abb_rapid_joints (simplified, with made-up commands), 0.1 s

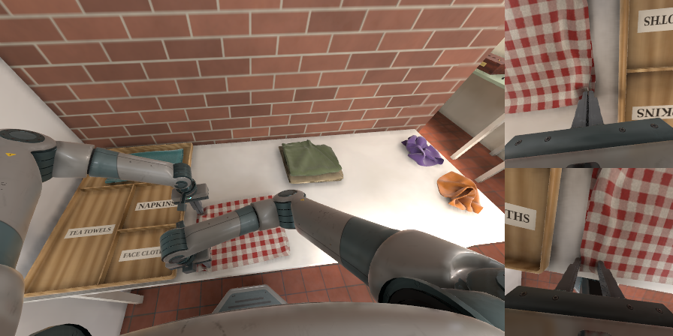R joints 45 -7 -98 97 47 -97 101, 300 166 814, 0 -5 -100, 8 -100 5, 43. L joints 81 32 -125 103 70 -52 -96, 522 182 828, 1 -3 -100, -8 100 -3, 2. Torso joints 857. Base. Head -7 51. Camera 131 -6 1576, 63 -7 -78, -11 -99 0
T_ROB_R: MoveAbsJ [45.3,-7.3,-98.3,96.9,46.5,-96.8,101.2], v10, fine, tool0;
T_ROB_R: g_MoveTo 42.6;
T_ROB_L: MoveAbsJ [81.2,32.1,-125.2,103.0,70.3,-52.0,-95.7], v10, fine, tool0;
T_ROB_L: g_MoveTo 1.9;
Set_torso [856.7];
Set_base [0.0,0.0,0.0];
Set_head [-6.5,50.6];

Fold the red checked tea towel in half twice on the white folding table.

T_ROB_R: MoveAbsJ [45.2,-7.3,-98.6,96.2,46.6,-96.9,100.9], v30, fine, tool0;
T_ROB_L: MoveAbsJ [81.3,32.1,-125.2,103.0,70.4,-52.0,-95.7], v10, fine, tool0;
T_ROB_L: g_MoveTo 0.0;
